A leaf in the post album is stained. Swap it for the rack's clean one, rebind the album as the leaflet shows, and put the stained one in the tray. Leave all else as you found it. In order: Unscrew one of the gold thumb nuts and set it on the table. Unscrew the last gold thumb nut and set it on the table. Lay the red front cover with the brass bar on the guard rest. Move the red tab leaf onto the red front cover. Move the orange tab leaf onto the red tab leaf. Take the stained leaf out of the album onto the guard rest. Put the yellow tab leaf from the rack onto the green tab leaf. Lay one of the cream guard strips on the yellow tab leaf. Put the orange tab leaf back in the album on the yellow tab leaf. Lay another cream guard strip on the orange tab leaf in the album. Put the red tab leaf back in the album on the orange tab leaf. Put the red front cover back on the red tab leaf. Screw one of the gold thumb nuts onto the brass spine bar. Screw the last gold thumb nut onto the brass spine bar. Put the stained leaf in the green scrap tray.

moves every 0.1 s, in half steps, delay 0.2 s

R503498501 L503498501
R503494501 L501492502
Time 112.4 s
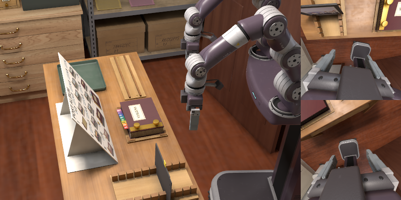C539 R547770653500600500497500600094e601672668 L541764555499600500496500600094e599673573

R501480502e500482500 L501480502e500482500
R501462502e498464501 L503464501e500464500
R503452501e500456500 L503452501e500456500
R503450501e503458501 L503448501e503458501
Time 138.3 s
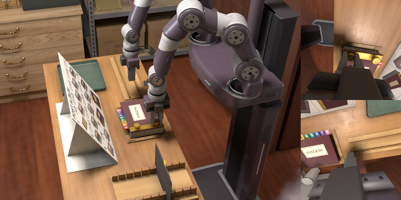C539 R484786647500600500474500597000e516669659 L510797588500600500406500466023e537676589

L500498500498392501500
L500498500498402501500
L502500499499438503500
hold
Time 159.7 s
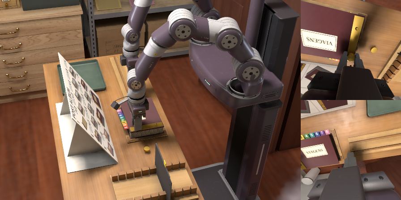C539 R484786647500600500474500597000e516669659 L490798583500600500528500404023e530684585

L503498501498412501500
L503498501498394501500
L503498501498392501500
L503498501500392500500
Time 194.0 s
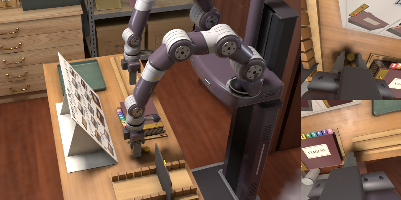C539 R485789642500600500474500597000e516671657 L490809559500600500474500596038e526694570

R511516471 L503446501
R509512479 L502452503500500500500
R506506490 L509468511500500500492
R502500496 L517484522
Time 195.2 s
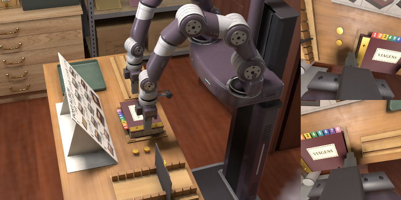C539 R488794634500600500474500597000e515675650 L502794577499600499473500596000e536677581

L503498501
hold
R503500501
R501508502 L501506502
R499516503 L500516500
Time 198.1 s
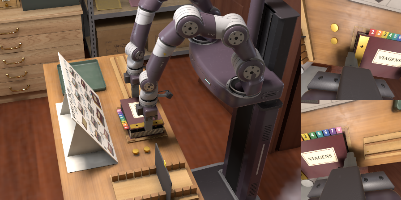C539 R488798632499600500473500596000e514678647 L502798580500600499473501596000e535680584

hold
R500496496
R501496497 L500496507
R500496500 L497496511
R499496503 L496494514
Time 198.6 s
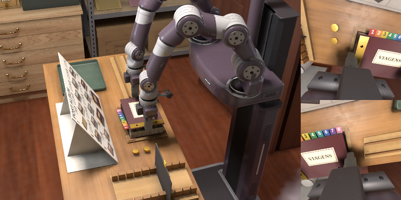C539 R488798632500600500473499596000e514678648 L502798580500600499473501596000e535679584

R499494505 L497494515
R498492508 L497492518
R496490514 L494490522
R495490519 L493488527
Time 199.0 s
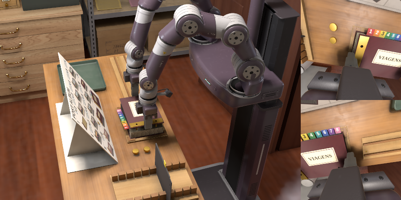C539 R487797634500600500473500596000e514677649 L502797582500600499473501596000e535679585

R493490525 L489490534
R493492527 L489492536
R493494527 L491494537
R495496524 L492496534
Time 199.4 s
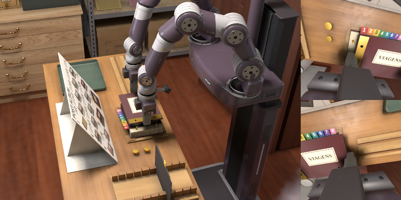C539 R486796638499600500473500596000e513676652 L500796586500600499473501596000e535679588

R498498517 L494496526
R499498510 L495496519
hold
hold
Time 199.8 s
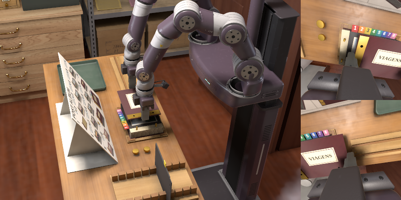C539 R484795645499600500473500596000e512675656 L499796593501600499473501596000e534679592

hold
R502498503 L497496511
R498498513 L494496522
R497496523 L494496533
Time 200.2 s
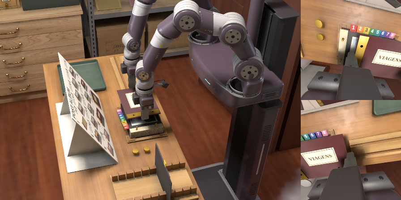C539 R484795646499600500473500596000e512675657 L498796593501600499473501596000e534679592

R496496532 L492496542
R494498542 L489496553
R492498551 L488496560
R491498553 L487496563
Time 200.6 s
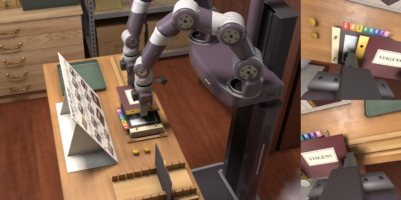C539 R483795651499600500473500596000e511675660 L497796599501600499473501596000e534680596

R492498555 L487498565
R493498557 L487498565
R492498555 L487496565502502503500
R492498555499502498500 L488496564
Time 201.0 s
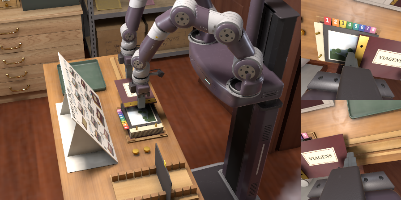C539 R480795664499600500473500596000e509675668 L495796612501600499473501596000e533682603

R492498555 L487494565
R492498555 L487496565
R494498554 L487496563
R496498546 L490496554
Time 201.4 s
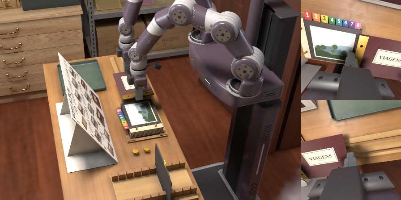C539 R477795679499600499473500596000e508675677 L492796626501600498474502596000e533685611

R497500539 L490498547
R496504530 L492502539
R499510522 L495506531
R501516513 L495514524
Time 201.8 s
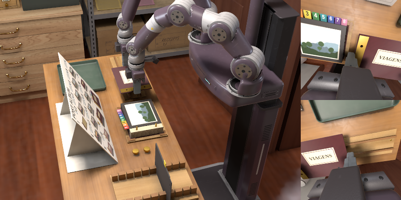C539 R476796688499600499474500596000e507676684 L490796636501600498474502596000e532688617

R502522508 L496520516
R504530502 L497528511
R503534498 L500530507
R504530495 L500526504
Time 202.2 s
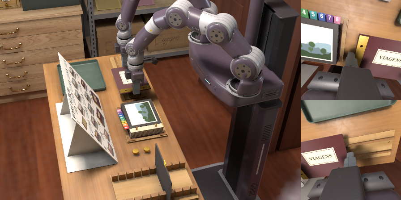C539 R475801693499600500474500596000e505680687 L489801641501600499474502597000e531692620

R506522494 L499520503
R506516494 L498514504
R505512497 L499510505
hold
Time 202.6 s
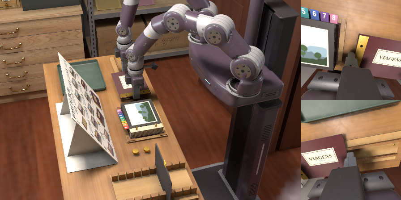C539 R475807693500600500474500596000e501685688 L489807641501600499474501597000e529697621

R504500495 L498498504
hold
hold
R503498501 L501498497
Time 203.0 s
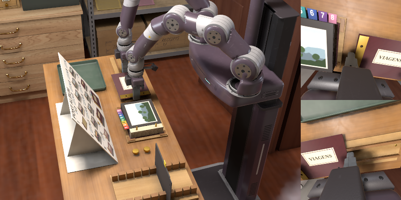C539 R475808693499600500474500596000e500687688 L489808641500600499474501597000e529699621

R501498506 L502498492
R499498510 L505496488
R500496512 L505494488
R501484506 L504486491
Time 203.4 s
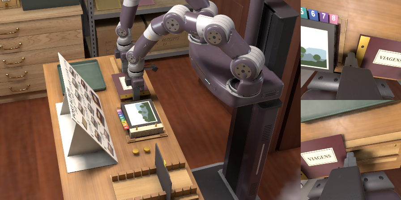C539 R474808694500600499474501596000e500687689 L489808640500600500474500597000e529698621

R500472500 L502474496
R502472496 L503468501
R505474493500500500514 L502466503
R505470481500500500513 L500458507
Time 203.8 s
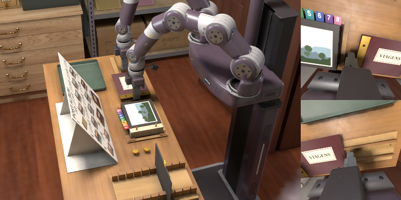C539 R474805695500600499474501596000e502685690 L489805639500600500474500597000e530695619

R506464467500500500514 L500450507
R511458450 L503452498
R510458437 L505460485500500500506
R509470423500500500500 L509470467
